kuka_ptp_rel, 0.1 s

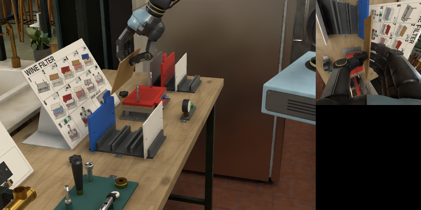R joints -50 24 -43 127 80 19 -79, 674 147 273, 48 15 -87, 82 27 50, 0, tips 0 -13 175, 30 8 178, 0 8 177, -30 7 178. Torso joints 629. Camera -209 1205 684, 54 -74 -39, -81 -58 -2

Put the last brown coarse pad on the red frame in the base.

PTP_REL {A1 0.62, A2 0.01, A3 0.36, A4 0.80, A5 6.63, A6 -0.17, A7 -7.05}
